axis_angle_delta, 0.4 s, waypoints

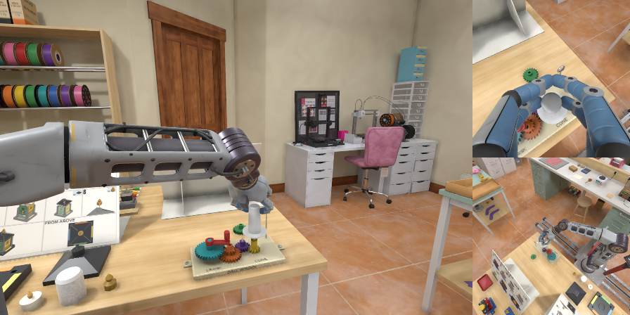R 597 -444 156, 61 -36 -70, -51 -86 0, 0, tips 18 -3 146, 18 7 146, -18 20 146, -18 -21 146. Camera 31 -253 424, 95 -23 -22, -24 -97 -2

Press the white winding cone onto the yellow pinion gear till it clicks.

position: -0.2 -0.1 -0.6; rotation: 0.00 0.00 -1.00 14.0; thumb: 0.0 1.5 -0.8; index: 0.0 -2.2 -1.2; middle: 0.0 -2.2 -0.9; ring: 0.0 2.2 -0.8
